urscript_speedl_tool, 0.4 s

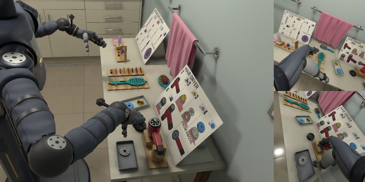R 19 755 662, 0 100 0, 59 0 81, 56, tips 15 11 125, 23 82 125, 6 82 125, -10 40 65, -22 40 58. L -192 657 1184, 55 58 -61, -74 0 -67, 96, tips 15 12 123, 21 -106 124, 4 -106 125, -13 -107 122, -28 -104 102. Base. Camera 909, 4 63 77, 100 -6 0

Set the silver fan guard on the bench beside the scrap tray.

speedl(in_tool([-0.075, 0.159, -0.098, -0.01, -0.01, 0.25]), a=5) # right
rq_move(104) # right
set_thumb([0.000, 0.000, 0.000]) # right
set_index([0.000, 0.000, 0.000]) # right
set_middle([0.000, 0.000, 0.000]) # right
set_ring([0.000, 0.000, 0.000]) # right
set_little([0.002, -0.004, 0.005]) # right
speedl(in_tool([0.000, 0.000, 0.000, 0.00, 0.00, 0.00]), a=5) # left
rq_move(0) # left
set_thumb([0.000, 0.000, 0.000]) # left
set_index([0.000, 0.000, 0.000]) # left
set_middle([0.000, 0.000, 0.000]) # left
set_ring([0.000, 0.000, 0.000]) # left
set_little([0.000, 0.000, 0.000]) # left
set_base([0.000, 0.000, 0.000])
